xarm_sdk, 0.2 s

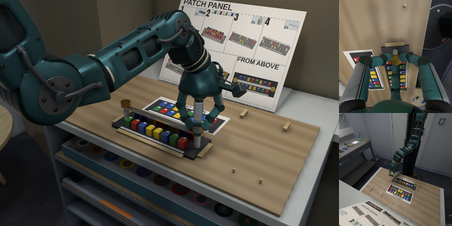R 426 -292 73, -1 0 -100, -46 89 1, 20, tips 0 -18 151, 15 9 151, -16 10 151. Base. Camera -178 -289 464, 86 9 -51, 10 -99 0
arm.set_servo_cartesian([425.6, -291.9, 73.2, 179.7, -0.3, -152.3])
arm.set_gripper_position(115)
arm.move_thumb(0.0, -18.1, 151.2)
arm.move_index(15.3, 8.8, 150.8)
arm.move_middle(-16.5, 9.5, 151.4)
base.move(0.0, 0.0, 0.0)

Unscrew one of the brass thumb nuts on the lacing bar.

arm.set_servo_cartesian([425.7, -292.0, 74.1, 180.0, 0.1, -138.8])
arm.set_gripper_position(30)
arm.move_thumb(0.0, -1.3, 142.4)
arm.move_index(-4.6, -2.1, 138.9)
arm.move_middle(5.2, -3.3, 137.5)
